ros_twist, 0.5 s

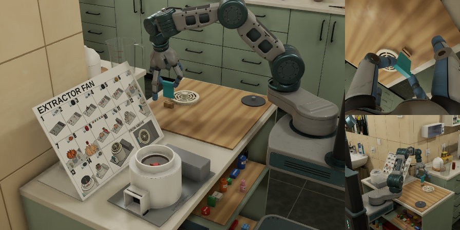R 634 -10 120, 0 -26 -97, 100 -1 0, 45, tips 0 -32 157, 97 0 156, 0 32 157, -98 0 155. Base. Camera -175 1287 797, 46 -75 -47, -86 -51 -1

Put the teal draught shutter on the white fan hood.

twist: {linear: {x: 0.001, y: 0.000, z: 0.013}, angular: {x: 0.00, y: 0.00, z: 0.00}}
gripper: {position: 0.031}
thumb: {thumb_x: 0.000, thumb_y: 0.000, thumb_z: 0.000}
index: {index_x: 0.000, index_y: 0.000, index_z: 0.000}
middle: {middle_x: 0.000, middle_y: 0.000, middle_z: 0.000}
ring: {ring_x: 0.000, ring_y: 0.000, ring_z: 0.000}
cmd_vel: {linear: {x: 0.000, y: 0.000}, angular: {z: 0.000}}
